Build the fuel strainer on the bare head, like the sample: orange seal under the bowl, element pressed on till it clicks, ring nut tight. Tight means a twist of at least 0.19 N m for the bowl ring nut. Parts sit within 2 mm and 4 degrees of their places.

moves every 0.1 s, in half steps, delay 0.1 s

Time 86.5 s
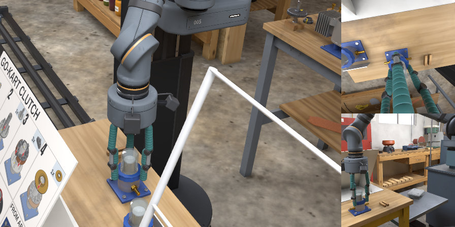C533 R494679466500600500410500544056e507564506

hold
hold
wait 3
R502500500500504500500
hold
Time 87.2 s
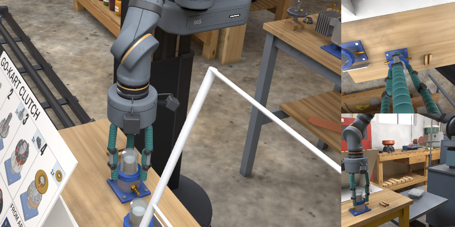C533 R494679466500600500411500546056e507564506

R502500500500504500500
R502500500500504500500
R502500500500504500500
hold
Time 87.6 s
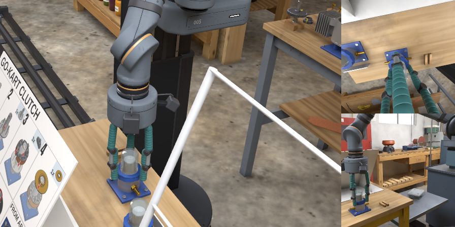C533 R494679466500600500412500547056e507564506

hold
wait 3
R500500500500504500500
R500500500500506500500
hold
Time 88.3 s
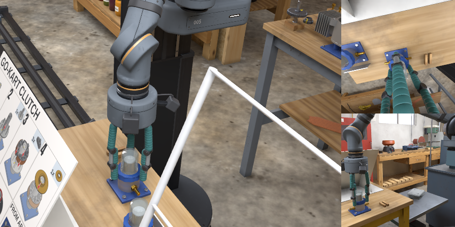C533 R494679466500600500413500548056e507564506

hold
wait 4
R500500500500504500500
hold
R500500500500506500500
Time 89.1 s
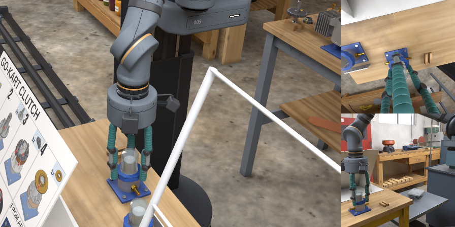C533 R494679466500600500413500549056e507564506

hold
hold
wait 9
R500500500500502500515
R500500500500502500512
